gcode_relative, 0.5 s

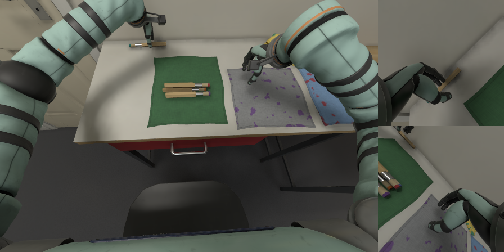R 494 -207 927, 0 0 -100, 100 -1 0, 40, tips 13 13 104, 18 66 105, 4 65 105. L 701 106 897, 2 0 -100, -100 -2 -2, 26, tips 12 -20 105, 18 -59 105, 4 -59 105. Base. Head -3 52. Camera 190 -5 1243, 41 -4 -91, -6 -100 1

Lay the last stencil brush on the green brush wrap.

T1 G91 G1 X0.0 Y0.0 Z0.0 A0.0 B0.0 C0.0 S40.4
T2 G91 G1 X24.4 Y18.0 Z-8.5 A0.0 B0.0 C0.4 S26.1
